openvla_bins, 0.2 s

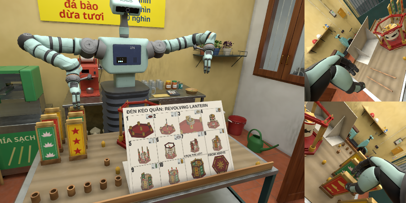R -358 21 858, -1 96 27, 32 25 -91, 26, tips 13 20 105, 18 58 105, 3 59 105. L 305 -177 1028, -3 94 33, 12 -32 94, 29, tips 12 -19 104, 17 -60 106, 3 -60 105. Base. Camera 510, 3 -94 -33

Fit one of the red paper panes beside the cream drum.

128 128 128 128 128 128 56 128 130 128 128 126 128 128 126 128 128 128 128 128 128 128 92 128 128 128 128 128 128 128 128 128 128 128 128
